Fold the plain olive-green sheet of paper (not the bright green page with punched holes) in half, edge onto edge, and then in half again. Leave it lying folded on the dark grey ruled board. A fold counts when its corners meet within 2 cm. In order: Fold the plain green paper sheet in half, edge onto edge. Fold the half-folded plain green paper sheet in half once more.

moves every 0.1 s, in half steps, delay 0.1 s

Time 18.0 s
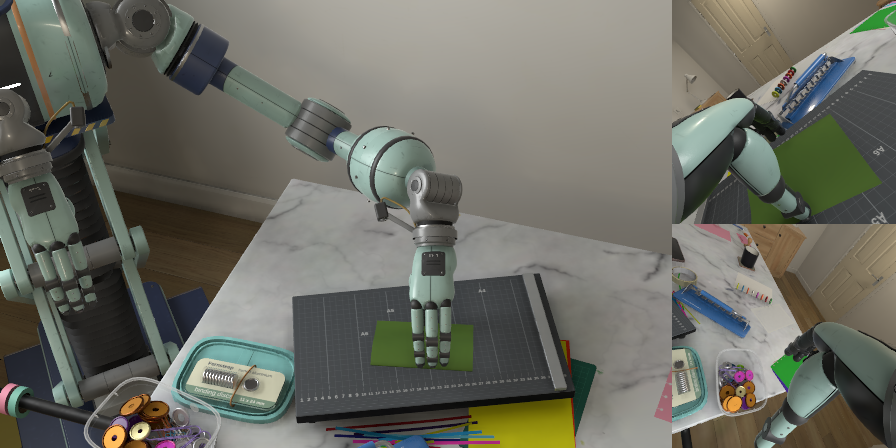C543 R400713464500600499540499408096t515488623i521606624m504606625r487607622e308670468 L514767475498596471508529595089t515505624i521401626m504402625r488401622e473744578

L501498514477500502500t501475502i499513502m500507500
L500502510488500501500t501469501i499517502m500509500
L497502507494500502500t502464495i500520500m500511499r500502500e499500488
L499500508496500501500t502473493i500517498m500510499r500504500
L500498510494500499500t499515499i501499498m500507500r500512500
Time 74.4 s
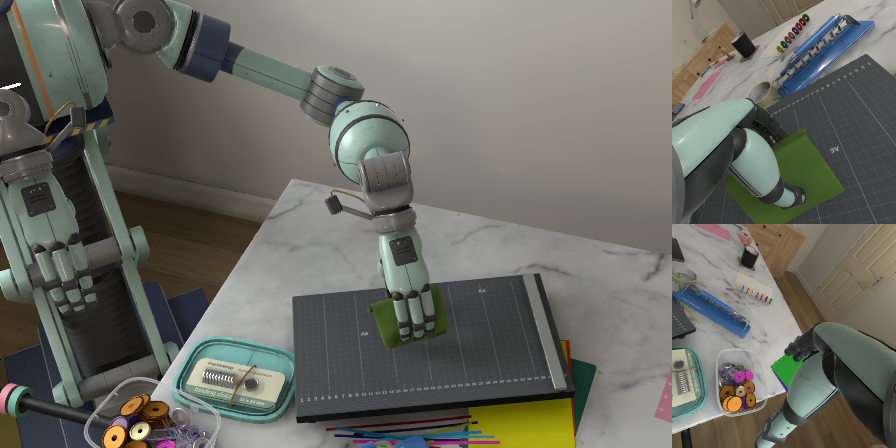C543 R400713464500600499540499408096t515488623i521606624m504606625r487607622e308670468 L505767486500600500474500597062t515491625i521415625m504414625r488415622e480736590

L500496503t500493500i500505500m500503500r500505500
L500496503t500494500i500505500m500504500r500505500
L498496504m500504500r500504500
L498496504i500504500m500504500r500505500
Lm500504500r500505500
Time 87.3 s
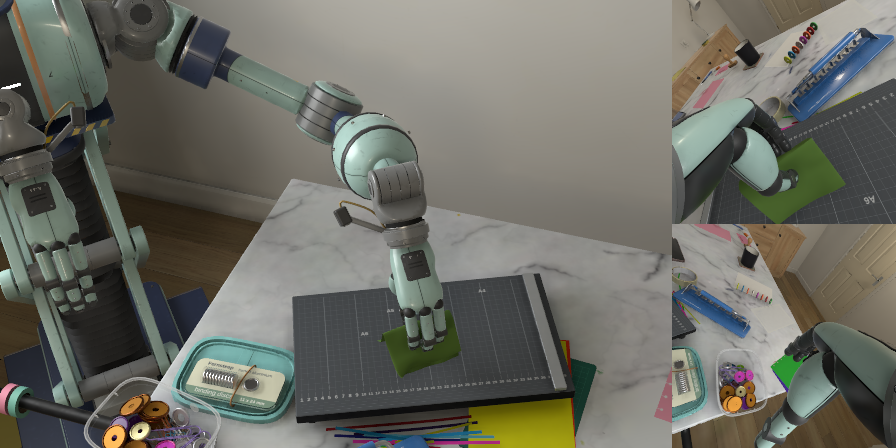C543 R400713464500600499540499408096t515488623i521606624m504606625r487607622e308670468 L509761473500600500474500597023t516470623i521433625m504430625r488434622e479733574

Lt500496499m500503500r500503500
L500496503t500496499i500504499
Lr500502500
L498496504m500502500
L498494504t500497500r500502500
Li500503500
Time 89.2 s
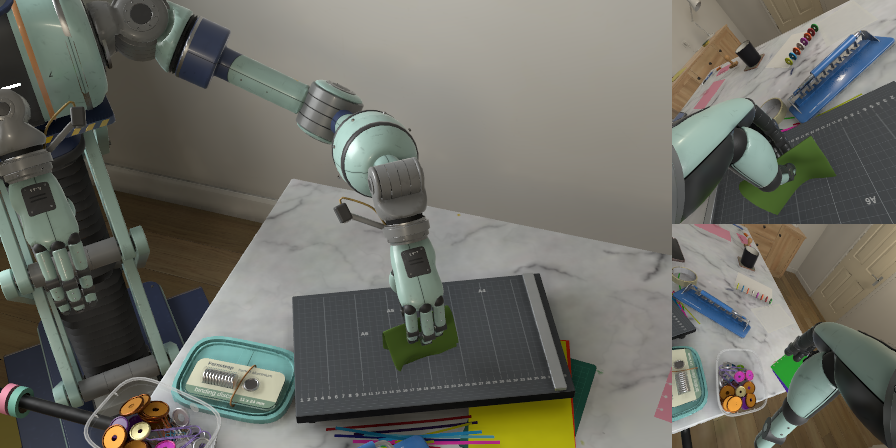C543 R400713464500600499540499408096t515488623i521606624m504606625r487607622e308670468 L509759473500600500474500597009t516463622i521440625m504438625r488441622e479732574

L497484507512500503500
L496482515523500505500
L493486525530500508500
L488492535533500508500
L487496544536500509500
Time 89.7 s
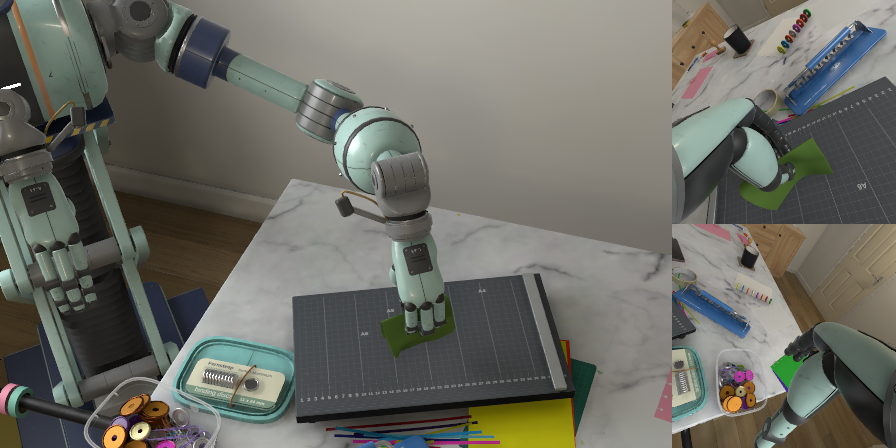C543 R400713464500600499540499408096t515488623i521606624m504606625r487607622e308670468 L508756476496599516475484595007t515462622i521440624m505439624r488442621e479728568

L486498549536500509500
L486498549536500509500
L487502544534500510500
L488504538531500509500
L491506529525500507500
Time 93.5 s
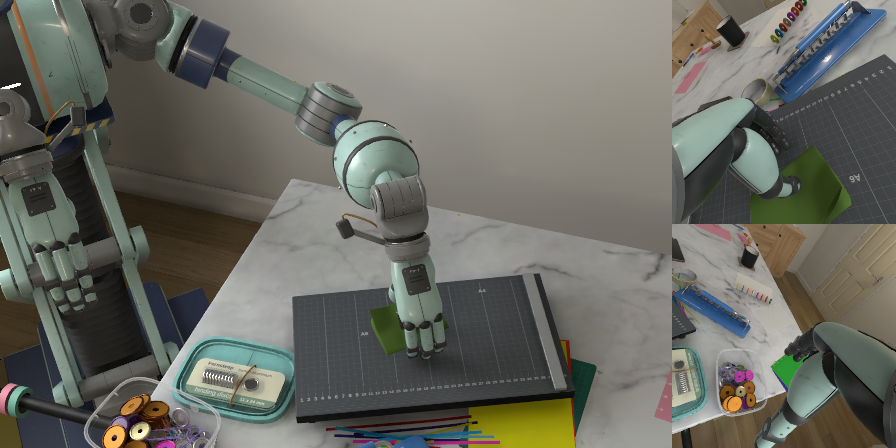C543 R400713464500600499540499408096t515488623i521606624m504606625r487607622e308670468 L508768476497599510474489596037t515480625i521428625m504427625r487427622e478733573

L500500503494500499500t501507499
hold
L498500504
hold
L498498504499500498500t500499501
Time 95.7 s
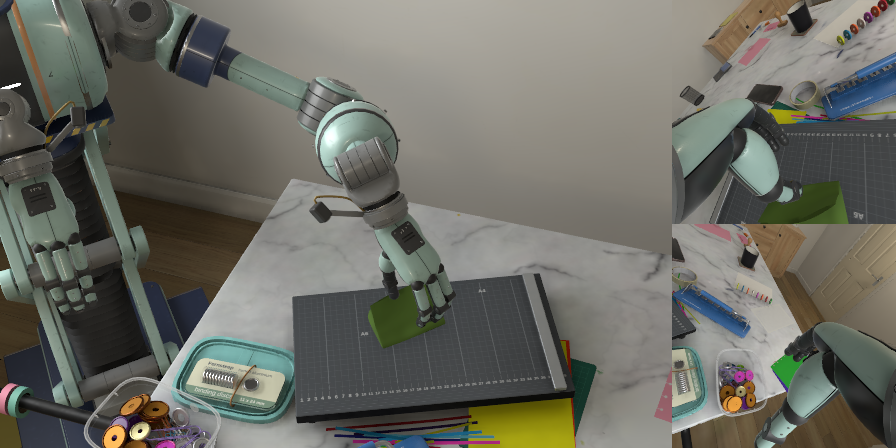C543 R400713464500600499540499408096t515488623i521606624m504606625r487607622e308670468 L508750476498600504433496574049t515485624i521421625m504421625r487421621e479730571

L498498504499464498500
L498498504499466498500t500501500i500499500m500499500r500499500
L498500504499466498500
L498500504500466497500i500499500m500499500r500498500
L498500504500466497500i500499500
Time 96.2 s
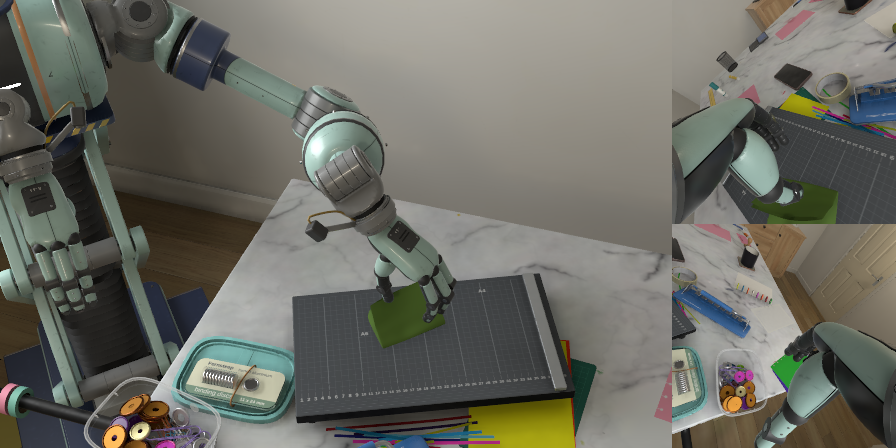C543 R400713464500600499540499408096t515488623i521606624m504606625r487607622e308670468 L508750477498600502412498547052t514487624i521420625m504420625r487419621e477731567

L498498504499466498500t501501500i500498500m500499500
L498498504499464498500i500499500
L499498506499464498500t500502500i500499500m500499500r500499500
L498498504499466498500
L498500504500466497500t500501500e481490457
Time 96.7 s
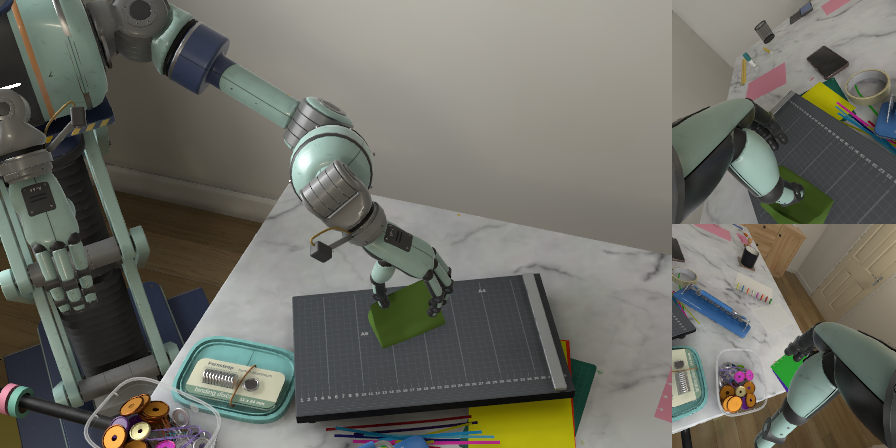C543 R400713464500600499540499408096t515488623i521606624m504606625r487607622e308670468 L508750477499600501401499516054t515488624i521419625m504419625r487418621e474732560

L498498504500466497500
L498498504499466498500
L498498504499466498500
L498498504499474498500
L498498504499486498500
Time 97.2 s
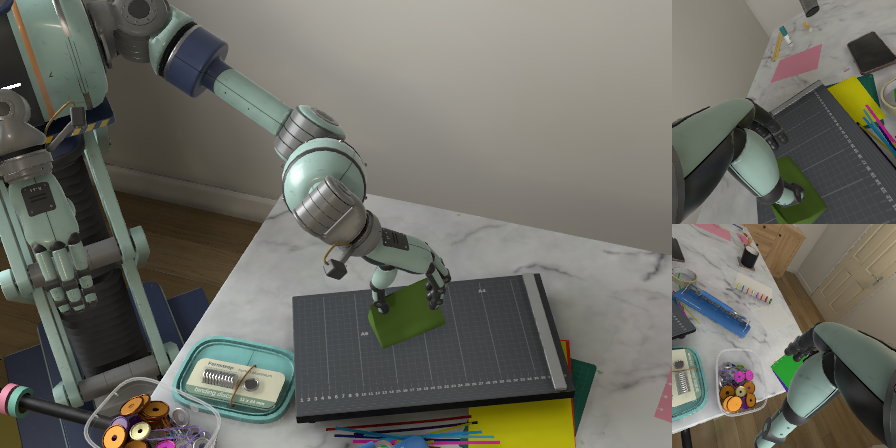C543 R400713464500600499540499408096t515488623i521606624m504606625r487607622e308670468 L508750477501600500401501483055t515488624i521418625m504418625r487417621e471730552

hold
hold
L509514513
L517532520
L510542525500498500500
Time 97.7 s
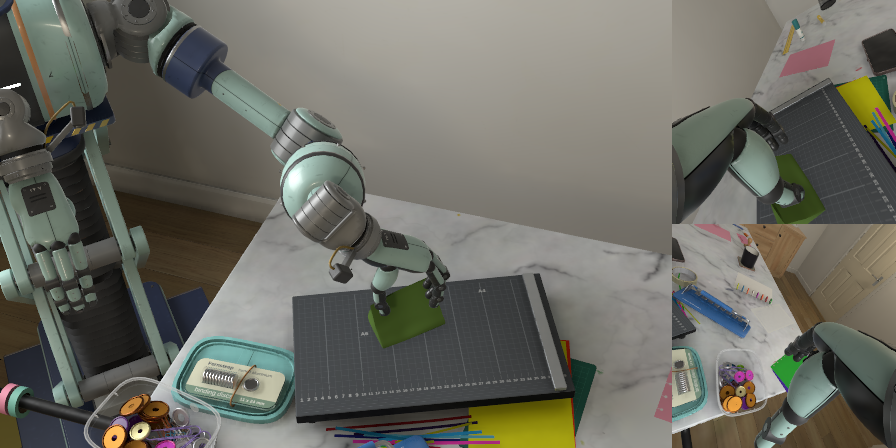C543 R400713464500600499540499408096t515488623i521606624m504606625r487607622e308670468 L509751478502600500403502477055t515488624i521418625m504418625r487417621e470731552

L499542523500496500500
L492542520500494500500
L491542519500494500500
L493538517500494500500
L493534515
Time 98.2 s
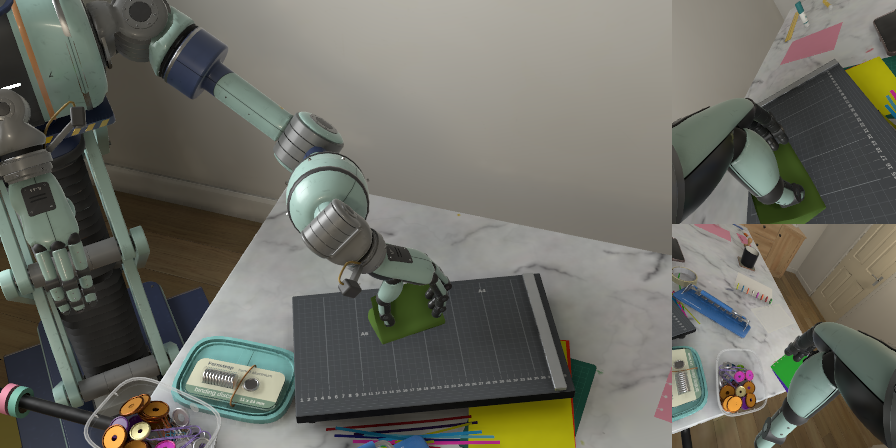C543 R400713464500600499540499408096t515488623i521606624m504606625r487607622e308670468 L510763483502600500404502473055t515488624i521418625m504418625r487417621e470737557

L495526511500496500500
L496520508
L496518505
L498516504m500499500
L498512504
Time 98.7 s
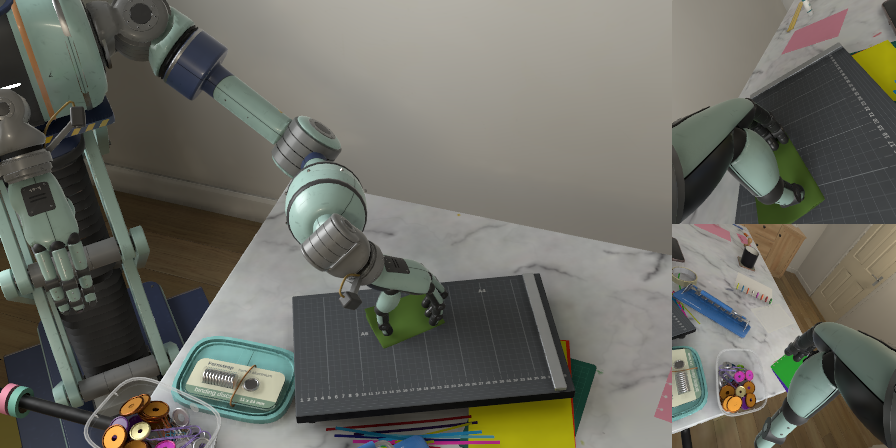C543 R400713464500600499540499408096t515488623i521606624m504606625r487607622e308670468 L509770485502600500404502471055t515488624i521418625m504418625r487417621e469741559

Lm501500500
hold
Li499500500
L498506504e496492484
L498492504t501501500
L500474503t500499500i500502500m500502500r500502500
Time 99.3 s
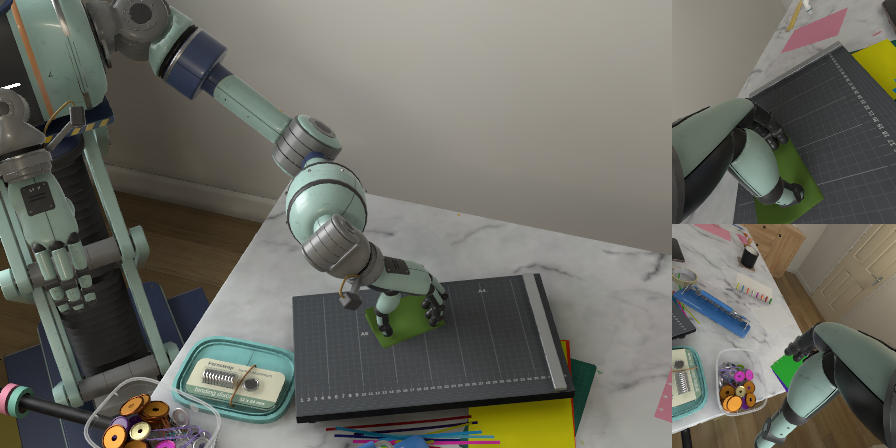C543 R399712464500600499540499408096t515488623i521606624m504606625r487607622e308670468 L509770485502600500404501471056t515488624i521418625m504418625r487417621e469740560

L500458503t500495500i500503500r500504500
L498450504t501485499i500508500m500504500r500506500
L498466504t501477497i500512499m500506499r500505500
L498486504t500504500i500498500m499500500r500498500
Lt499512501
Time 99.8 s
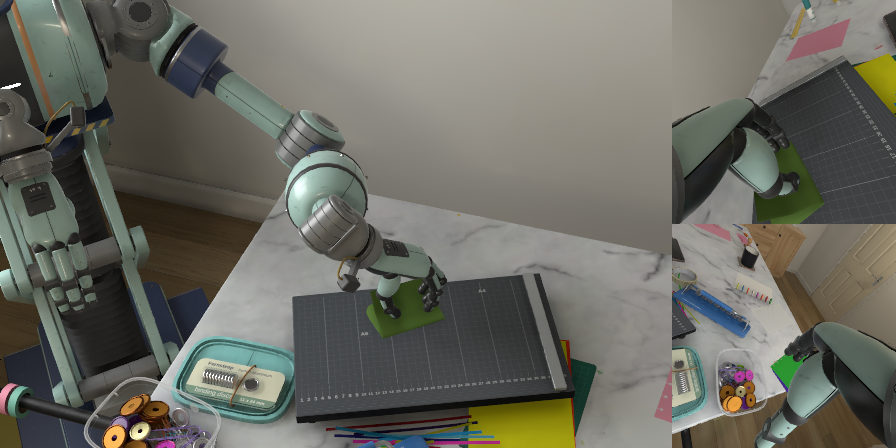C543 R400713464500600499540499408096t515488623i521606624m504606625r487607622e308670468 L509761485502600500404502471031t516471623i521428625m504423625r487423621e470737559

hold
Lm500499500
hold
L498498504
L498498504
hold
Lt500498500i500502500m500502500r500502500
L498500501t500495500m500501500
Lt501488499i500506500m500503500r500504500
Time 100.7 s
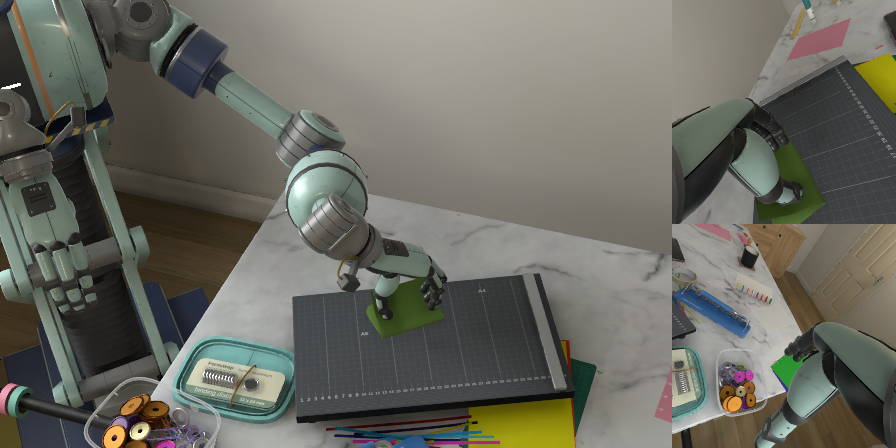C543 R400713464500600499540499408096t515488623i521606624m504606625r487607622e308670468 L509761485502600501404502471051t515486624i521420625m504420625r487420621e471737559

L500500503t500498500i500503500
Lt501492499i500505500m500504500
Lt500504500i501500500m500501500
L498498504t500502500i500501500m500501500r500502500
Lm500502500
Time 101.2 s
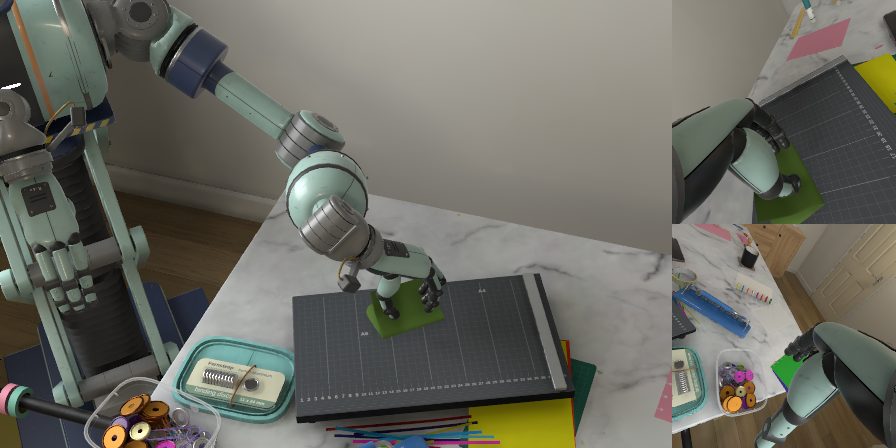C543 R400713464500600499540499408096t515488623i521606624m504606625r487607622e308670468 L509761485502600500404502471037t516477624i521426625m504425625r487423621e470737558

L498498504t500499500i500502500
L496498505t500500501i500501500m501500500r500503500
Lt500490499i500506499m500502500
Lt500499500i500502500r500501500
Lt500495499i500503500r500503500
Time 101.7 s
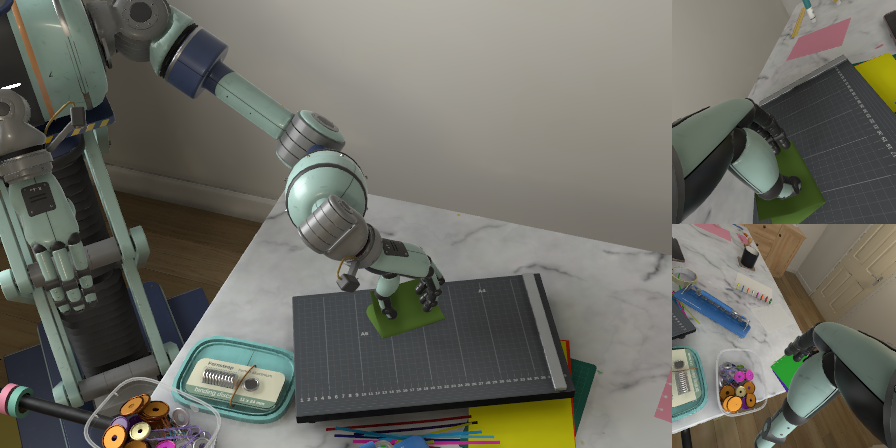C543 R400713464500600499540499408096t515488623i521606624m504606625r487607622e308670468 L509761485502600501404502471036t515478624i521428625m504426625r487427621e471737559

Lt501485497i500509499m500505499
L498498504t500500501i500501500m500503500
Lt500495499i500504499m500503499
Lt499506502i500498501m500500501r500502500
Lt500502500
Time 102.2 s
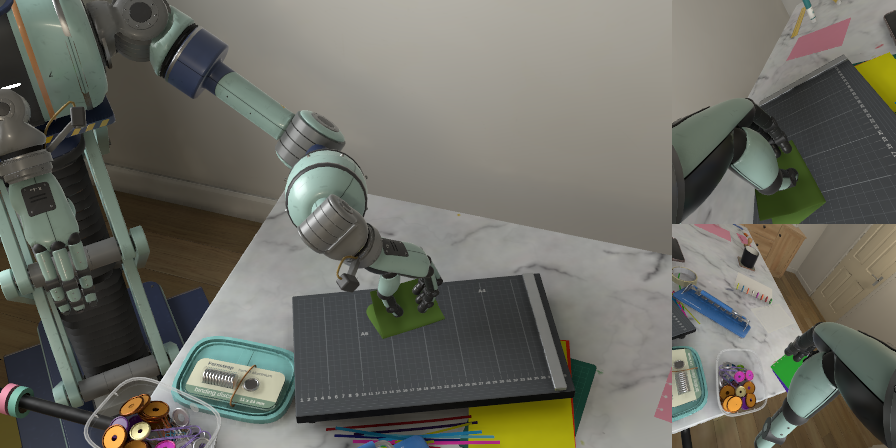C543 R400713464500600499540499408096t515488623i521606624m504606625r487607622e308670468 L508761485502600501404502471023t515470624i521434625m504431625r487430621e471737559

L499498506t500496499i500502500m500501500r500504500
Lt500500501i500502500m500502500r500501500
Lt500501501m500501500r500502500
Lt501492498i500506499m500503499
Lt500499500i500501500m500502500
L498498504i500501500m500504500r500503500
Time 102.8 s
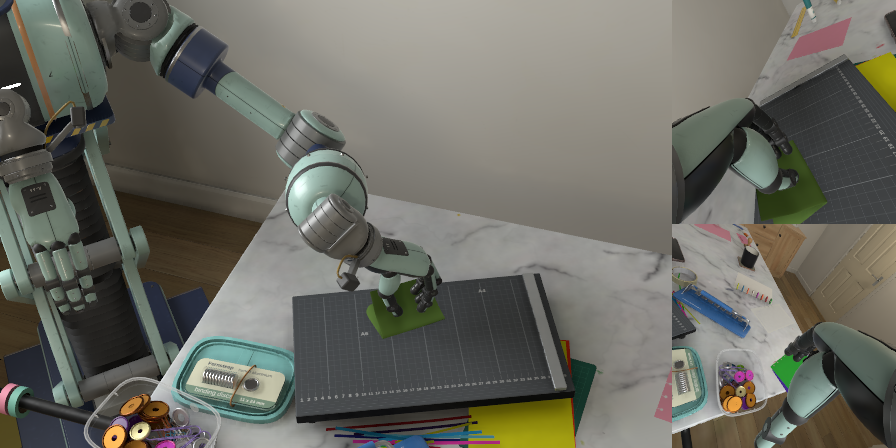C543 R400713464500600499540499408096t515488623i521606624m504606625r487607622e308670468 L509761486502600501404502471019t515469624i521437625m504433625r487434621e471737559

Lt500496499i500503499m500501500r500504500
L496498505t500501500i500501500m500501500r500501500
Lt500500501m500503500r500502500
Lt500493498i500503499m500503499
Lt502478492i499511496m500506498
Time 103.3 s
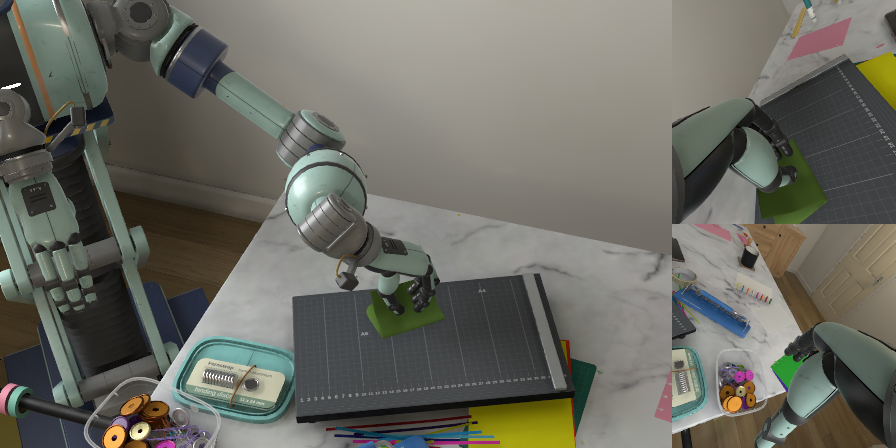C543 R400713464500600499540499408096t515488623i521606624m504606625r487607622e308670468 L508761486502600500404502471014t515467624i521439625m504436625r487437621e471737559

Lt500502501i500499501m500501501
Lt500502501i500498501m500500501r500501500
Lt499511503i501496502m500499501
L498496504
hold
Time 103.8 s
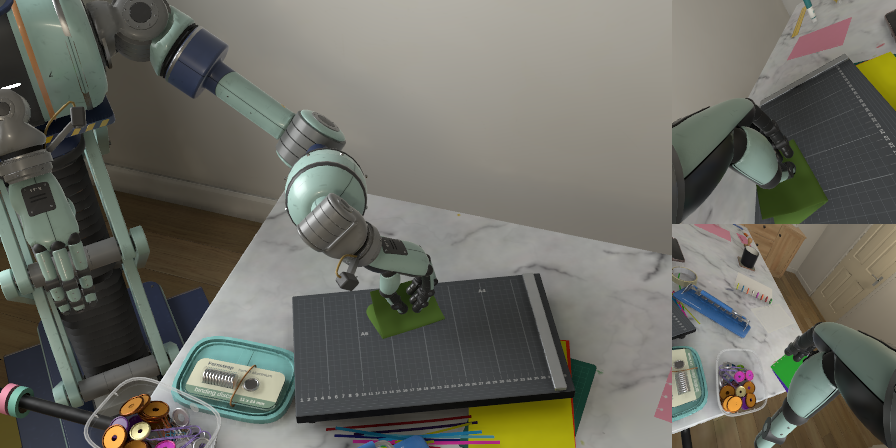C543 R400713464500600499540499408096t515488623i521606624m504606625r487607622e308670468 L508761486502600501404502471007t516462623i521441625m504439625r487439621e471737559

hold
L498502504
L497510507
L495518511
L492524513
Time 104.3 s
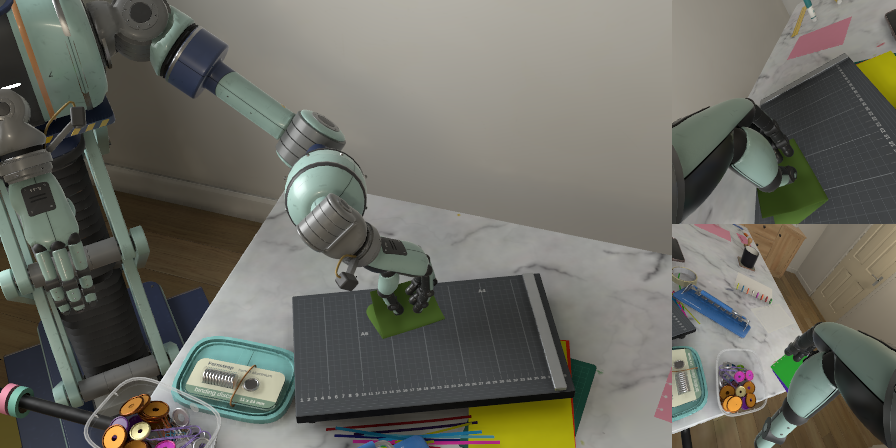C543 R400713464500600499540499408096t515488623i521606624m504606625r487607622e308670468 L508762486502600501404502471012t515467624i521440626m504439625r487439621e471738560

L491528514
L492526513
L494522512
L496516508
L498512504
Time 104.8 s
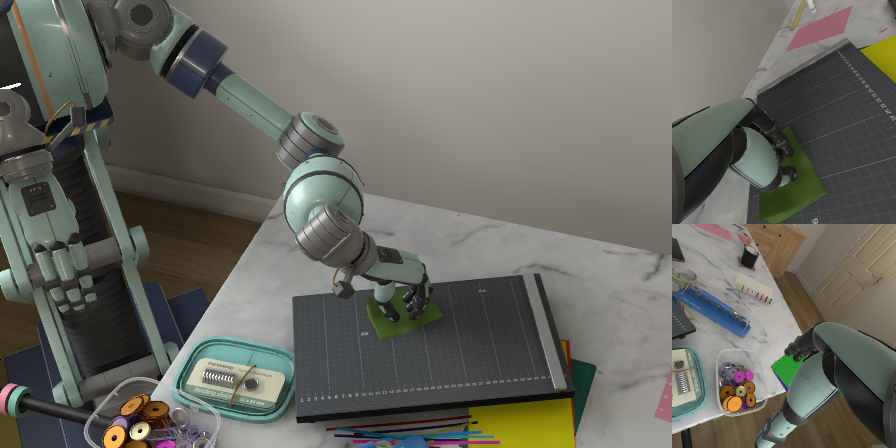C543 R400713464500600499540499408096t515488623i521606624m504606625r487607622e308670468 L506769489502600500404502471012t515467624i521440626m504439625r487439621e470742564

L498508504500510500500
L498504504500520500500t500500501i499500500
R500500503 L498504504501528502500
L500506503501534502500
L498506504500538500500i500501499
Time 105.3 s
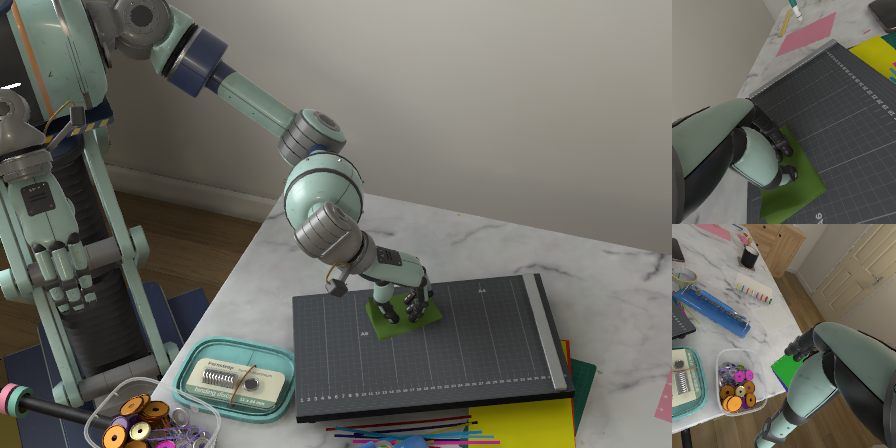C543 R400713464500600499540499408096t515488623i521606624m504606625r487607622e308670468 L506770489502600500401502483012t516466625i521439626m504439625r487439621e471743567

L498504504498538501500
R500498503 L498504504500538503500
L498506504501538502500e511490519
L499504506500538500500i501501500
L499504508500538500500
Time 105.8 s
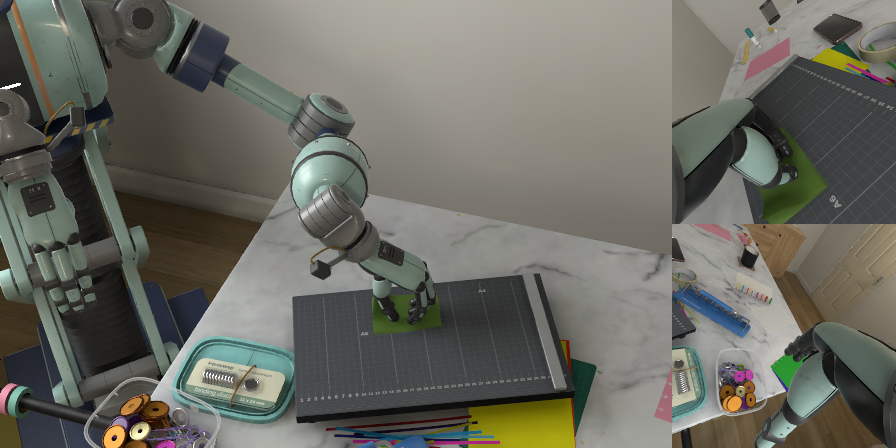C543 R399713464500600499540499408096t515488623i521606624m504606625r487607622e308670468 L506770489501600500402501518011t516466625i521439625m504439625r487439621e475741577

L498506514500538500500t498502499
L497504517500538500500
L497504520500538500500i500501500
L497504520501538502500t499501500i499500500r500501500
L498504521501536502500t500495499i499502499m500501499r500504500
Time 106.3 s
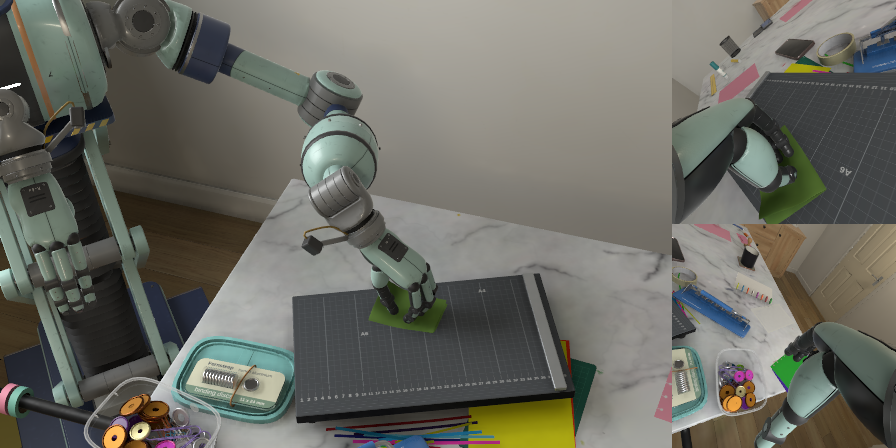C543 R399713464500600499540499408096t515488623i521606624m504606625r487607622e308670468 L506770492502600499414502551012t515467624i522440625m504439625r487439621e479737589

L496504522498536501500t501488497i499506498m500503499r500505500
L498504524498538501500t502482494i500510497m500505498
L498504524500538500500
L498502524500538500500t500495498i500504499m500502500r500501500
L497502527500536500500t499513504i500494502m500496502r500495500
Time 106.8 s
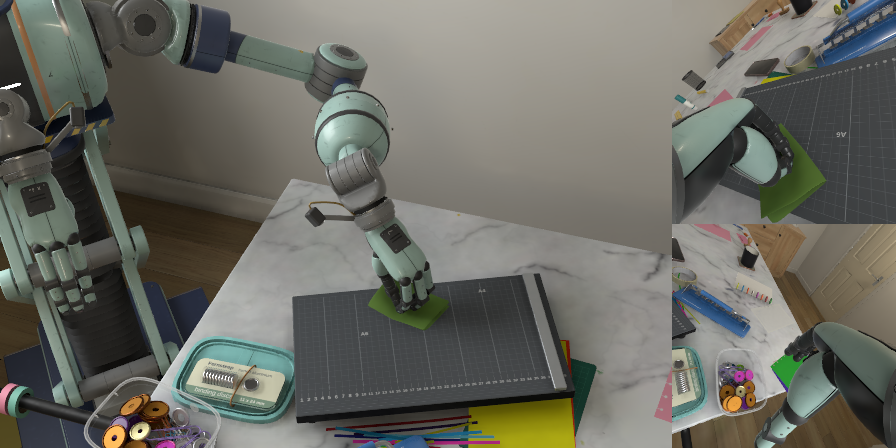C543 R399713464500600499540499408096t515488623i521606624m504606625r487607622e308670468 L505771496501600499437502578000t516454620i521445623m504444623r487444621e482731601

L495502528501536502500i500493502
L495502528501538502500
L498504528500538500500t500508503i500495502
L498504528500536500500t500507502
L497504530501536502500
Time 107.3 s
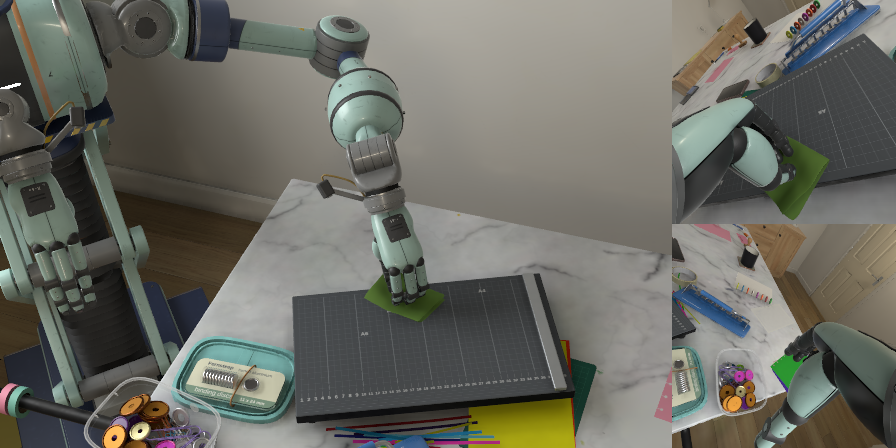C543 R399713464500600499540499408096t515488623i521606624m504606625r487607622e308670468 L504770502501600499468502595010t515464624i521439626m504440625r487439621e484723610

L495506531501536502500t499506501
L497506530500532500500
L499506526497526500500i500500499
L498508521487514499500t500501500i500501499
L500510520476504500500
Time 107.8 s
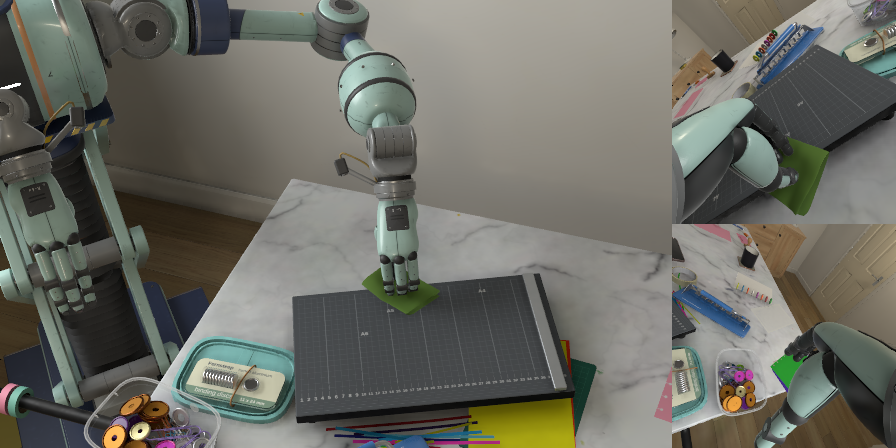C543 R399713464500600499540499408096t515488623i521606624m504606625r487607622e308670468 L503770508501600497497503600016t515470625i521437626m504440625r487439621e484717615

L499510523467500502500t500499500i500502499e497478527
L499510526466500500500e498470524
L500508527468500501500t500499500i500503500e498482514
L477558544478500511500t501498500e481566526
L500512517467500502500i500503500e466620539
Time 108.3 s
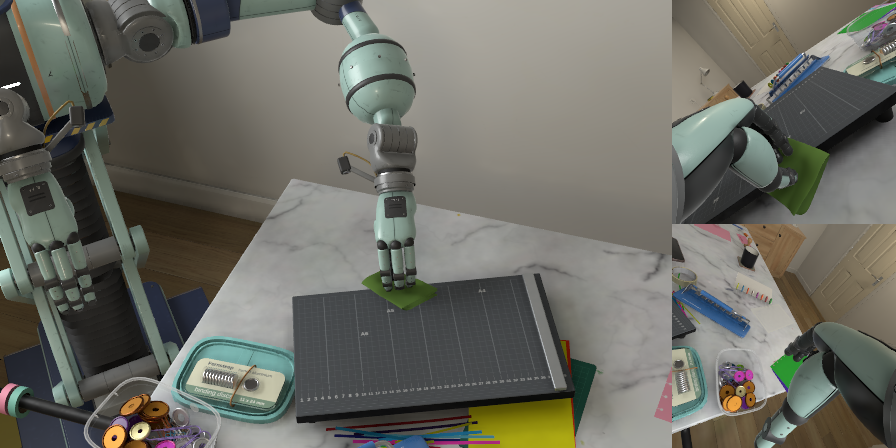C543 R399712464500600499540499408096t515488623i521606624m504606625r487607622e308670468 L502771509500595470500530595015t514469625i521438625m504440625r487439621e484702622

L505510521462500498500t503497500m501498502e448650545
L508516511462498498500t503497500e439654524
L500516507466498500500i500503499e436642499
L496516505470498502500
L497518502474500501500
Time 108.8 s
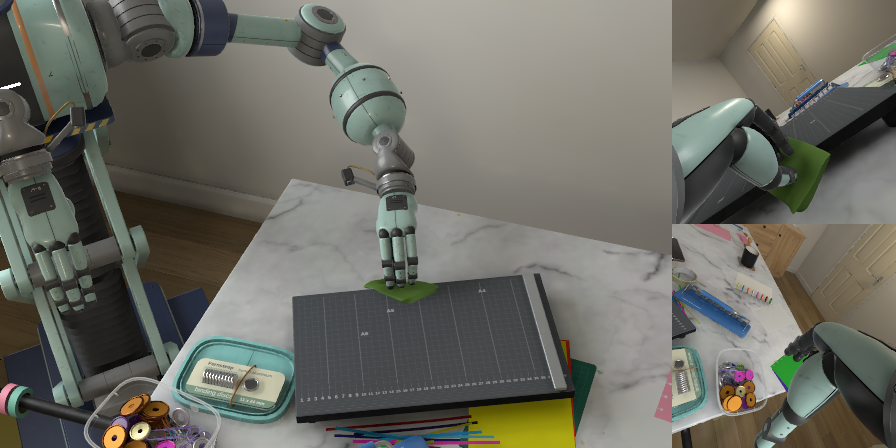C543 R399712464500600499540499408096t515488623i521606624m504606625r487607622e308670468 L503772510501581441500559581014t515468625i521438626m505439625r487439621e470735633

L497516500483500500500t502498499i499504499m499501500
L497514500493500500500
Lt502498499i499505498
L498512497i500506498m500502500
hold
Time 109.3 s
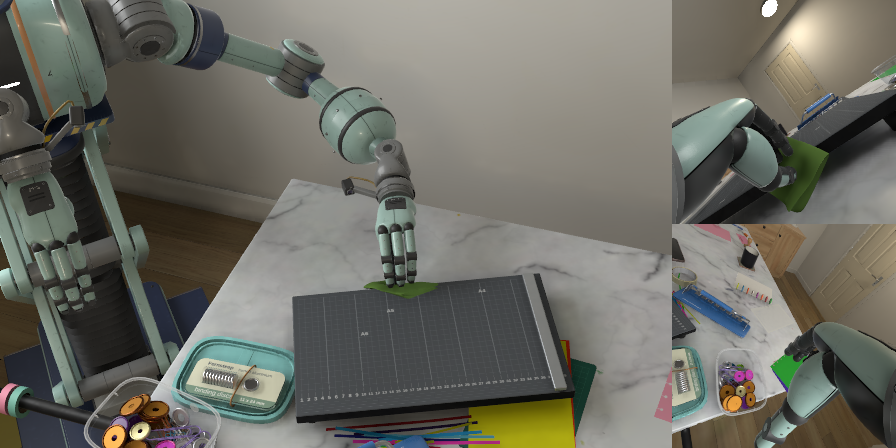C543 R399712465500600499540499408096t515488623i521606624m504606625r487607622e308670468 L503772510501571430500570571014t514467624i521438626m504438626r487439621e461749632

L499508496511500502500t503497500
L498506494527502503500i500506499m500502500
L497504492536502502500
L496502495537500500500
L494502499536500502500t503494499i500503499
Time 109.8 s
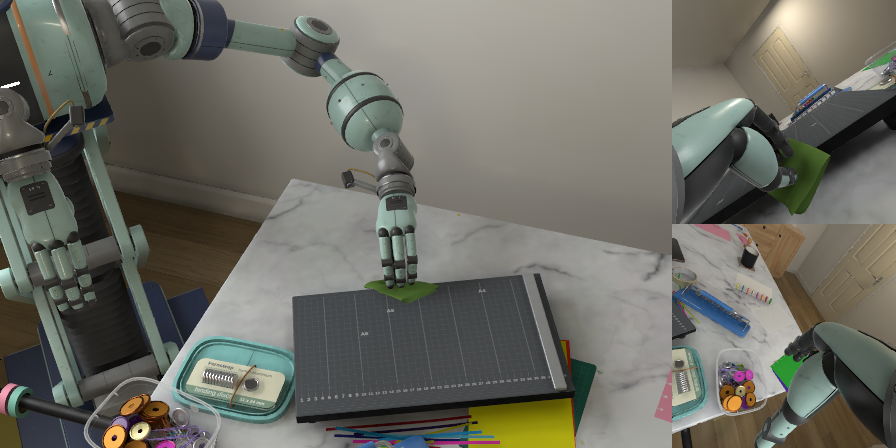C543 R399712465500600499540499408096t515488623i521606624m504606625r487607622e308670468 L503772509501581442500558581013t514469625i521441625m504441625r487439621e471734632

L495502504531502502500e551404451
L499502508530500501500t504492498i500501499m500498501e539414448
L498502504530500501500
L500504503530500501500t505490498i500499501m500496502
L500502493533500501500t504491498i500500501
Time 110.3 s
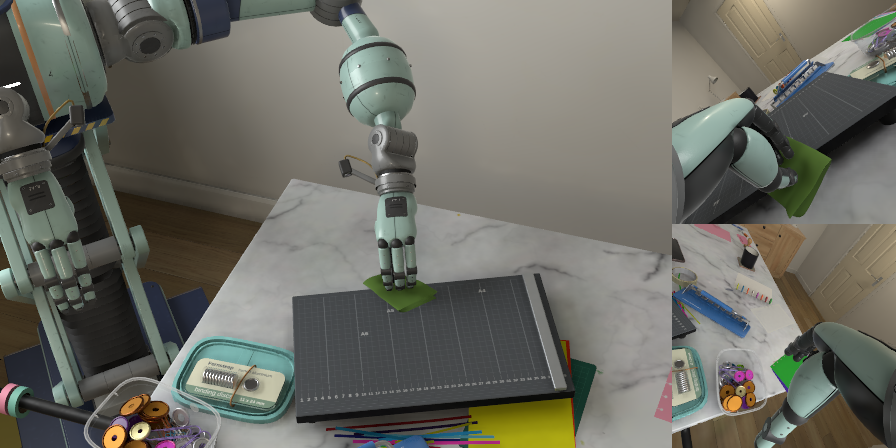C543 R399712465500600499540499408096t515488623i521606624m504606625r487607622e308670468 L502771508500595468500532595012t514469625i521442625m504441625r487439621e484704622

L501502487537498500500t504491498m500497501
L501502484537498500500i500499500
L499502478532500499500m499497501
L499502474522500499500
L499502471512500499500t501496499
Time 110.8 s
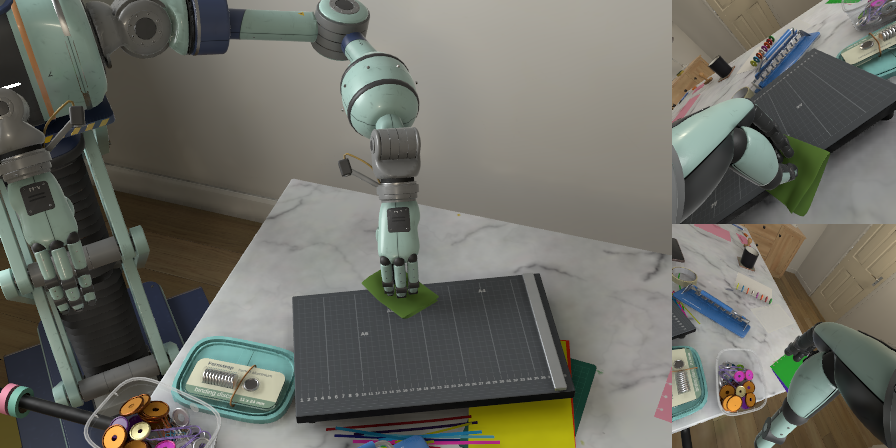C543 R399713464500600499540499408096t515488623i521606624m504606625r487607622e308670468 L503770506500600498500502600009t517464624i521441625m504440625r487439621e485718612

L499504471t499500500i500498500
L501504470497500500500t498505501i500497501
L499504468t498506501i500496501
L499504468496500501500t498505501i500496501
L500504473t498504501i500495501m501498500
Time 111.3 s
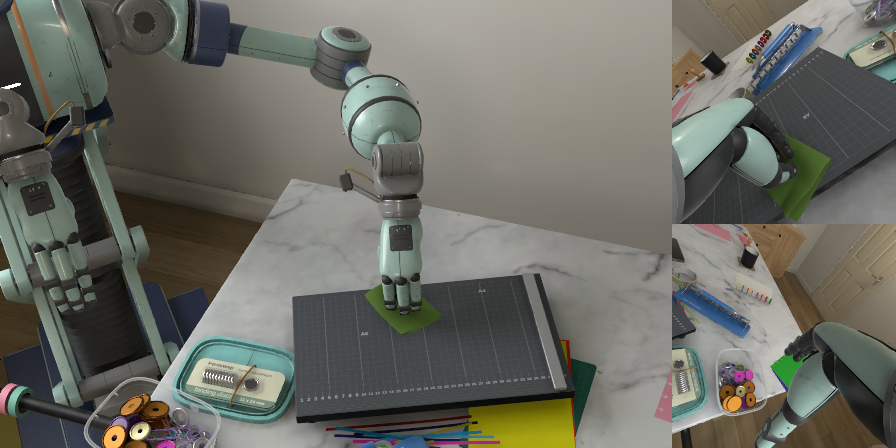C543 R399713464500600499540499408096t515488623i521606624m504606625r487607622e308670468 L503770497500600502499498600007t516463623i521443624m503440625r487439621e484725601

L500504480t498504501i500495502m501497501
L499504486499500498500t498504501i500494502
L498504494t499505501m500498501
L499504498
Li501493502
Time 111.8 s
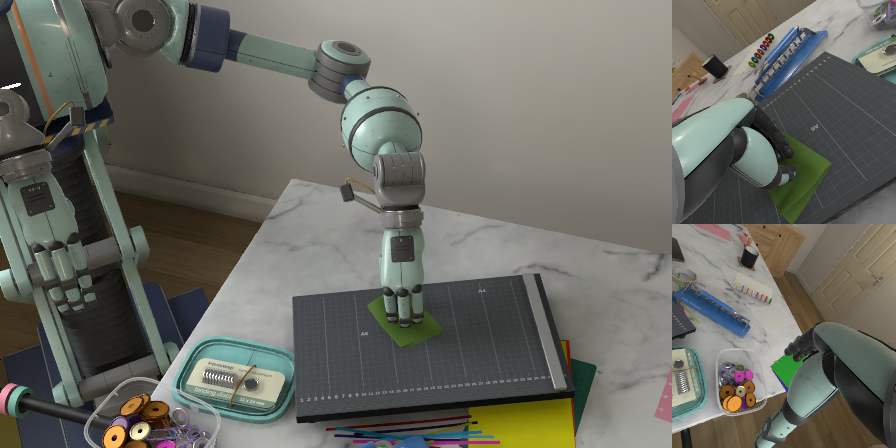C543 R399713464500600499540499408096t515488623i521606624m504606625r487607622e308670468 L504770491500600500500500600010t515465624i521442625m504439625r487439621e484728596

L498504501
Li501493502m500499501
Lt499505502
L497496502i500493502
L497480502i500493502m499500500
L500462503i500495501m500501499
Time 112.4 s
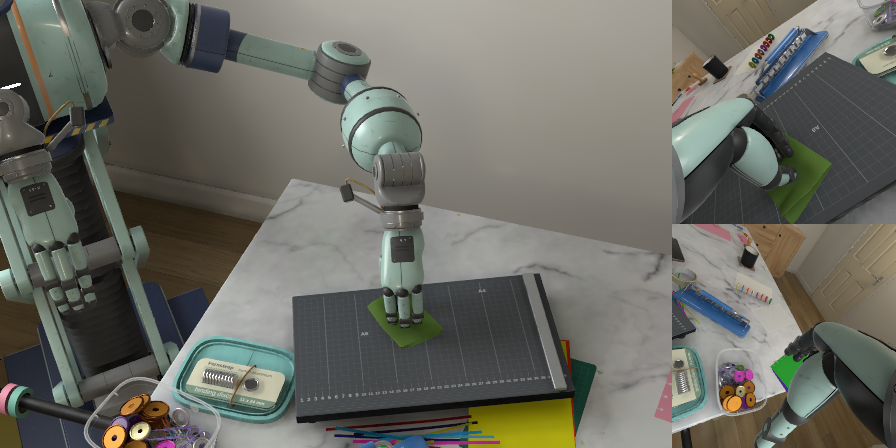C543 R399713464500600499540499408096t515488623i521606624m504606625r487607622e308670468 L504770491500600500500500600014t515468625i521439626m504438626r487439621e484728596

L500448503i500501499
L497450502498492501500t501499499i500503499m500499500r500498500
L496462501497476500500i500503499m500499500
L494476499497466500500m500498500r500498500
L494488499497464500500t500501500i500499500m500498500r500498500
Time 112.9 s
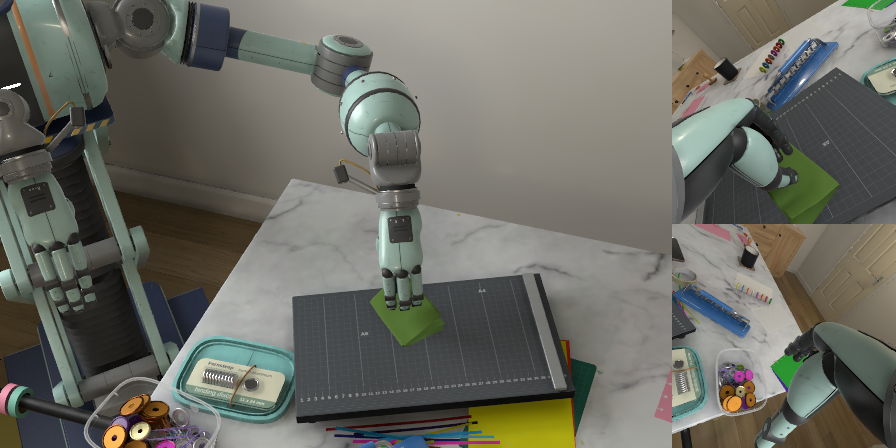C543 R399713464500600499540499408096t515488623i521606624m504606625r487607622e308670468 L503759491500600499492501600017t515469625i521437626m504438625r487438621e485724596

L494496499500464500500t500502500i500498500m500498500r500498500
L494496499500462500500i500497500m500497500r500497500
L493496497500462500500m500498500
L493496497500464500500
L493496497500464500500
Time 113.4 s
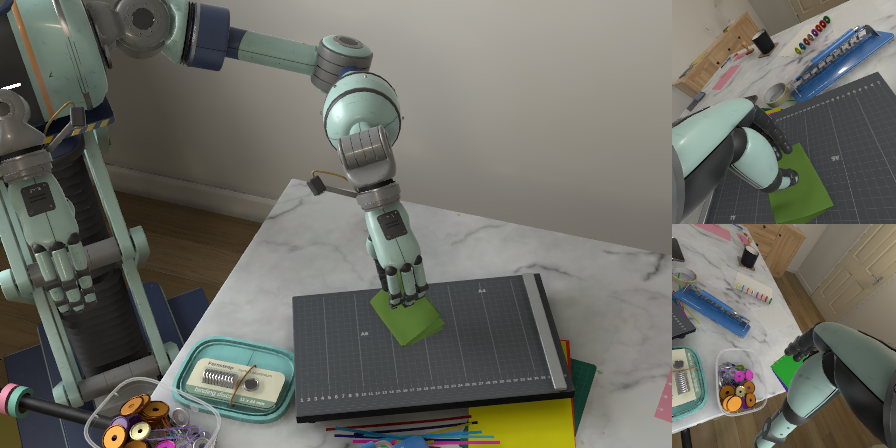C543 R400713464500600499540499408096t515488623i521606624m504606625r487607622e308670468 L502757490501600499458501591021t515471625i521435626m504435625r487434622e485725595

L494496499500464500500
L494498499500472500500
L497498502499486498500
L498498504
L501498504500500500500
